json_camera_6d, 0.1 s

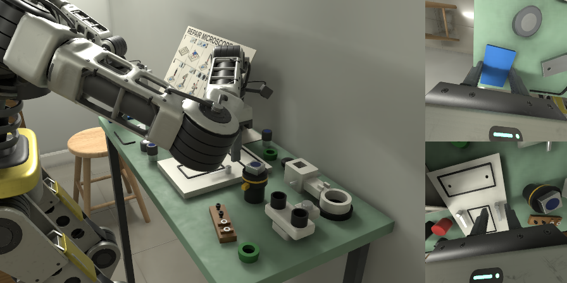R 40 24 882, 4 90 43, 48 36 -80, 36. L -290 -91 1241, 1 90 45, 43 40 -81, 55. Base. Camera 484, -1 -90 -44
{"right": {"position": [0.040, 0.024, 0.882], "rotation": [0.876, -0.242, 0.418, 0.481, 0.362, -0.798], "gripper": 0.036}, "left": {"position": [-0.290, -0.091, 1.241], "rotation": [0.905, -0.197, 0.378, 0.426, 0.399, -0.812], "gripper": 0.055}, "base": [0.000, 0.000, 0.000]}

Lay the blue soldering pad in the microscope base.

{"right": {"position": [0.056, 0.010, 0.896], "rotation": [0.837, -0.327, 0.439, 0.540, 0.356, -0.763], "gripper": 0.036}, "left": {"position": [-0.291, -0.090, 1.242], "rotation": [0.905, -0.197, 0.378, 0.426, 0.398, -0.812], "gripper": 0.045}, "base": [0.000, 0.000, 0.000]}
